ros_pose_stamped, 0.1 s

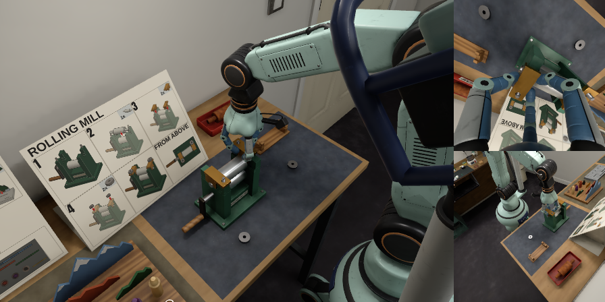R 377 -7 166, 0 -3 -100, 17 98 -3, 27, tips 0 -27 147, 17 10 144, -14 10 145. Base. Camera 47 519 820, 40 -56 -73, -81 -59 0
pose: {position: {x: 0.3771, y: -0.0068, z: 0.1665}, orientation: {x: -0.086, y: -0.996, z: 0.016, w: 0.001}}
gripper: {position: 0.0268}
thumb: {thumb_x: 0.0000, thumb_y: -0.0272, thumb_z: 0.1471}
index: {index_x: 0.0171, index_y: 0.0103, index_z: 0.1445}
middle: {middle_x: -0.0136, middle_y: 0.0104, middle_z: 0.1452}
base: {forward: 0.0000, left: 0.0000, turn_left: 0.000}

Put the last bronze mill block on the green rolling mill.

pose: {position: {x: 0.3772, y: -0.0067, z: 0.1633}, orientation: {x: -0.086, y: -0.996, z: 0.017, w: 0.000}}
gripper: {position: 0.0118}
thumb: {thumb_x: 0.0000, thumb_y: -0.0116, thumb_z: 0.1411}
index: {index_x: 0.0187, index_y: 0.0024, index_z: 0.1433}
middle: {middle_x: -0.0120, middle_y: -0.0008, middle_z: 0.1421}
base: {forward: -0.0002, left: -0.0001, turn_left: 0.000}
